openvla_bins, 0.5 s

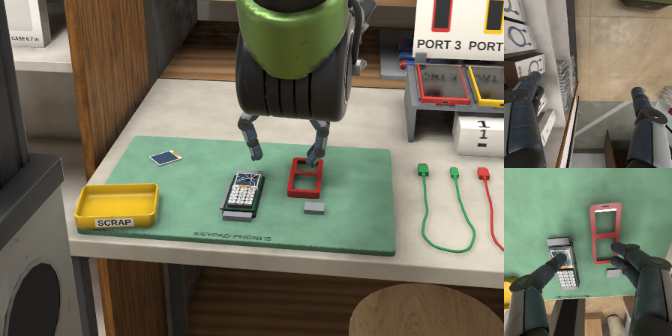R 48 -24 1120, 1 88 47, 99 6 -12, 64, tips 0 -41 146, 12 41 146, -12 41 146. L -705 -63 1154, 1 88 47, -21 46 -86, 126, tips 0 75 145, 12 -74 147, -12 -74 147. Camera 570, -1 -88 -47

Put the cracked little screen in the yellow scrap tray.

95 131 121 128 128 128 130 128 128 128 128 128 128 128 128 128 128 128 128 128 128 128 255 128 128 128 128 128 128 128 128 128
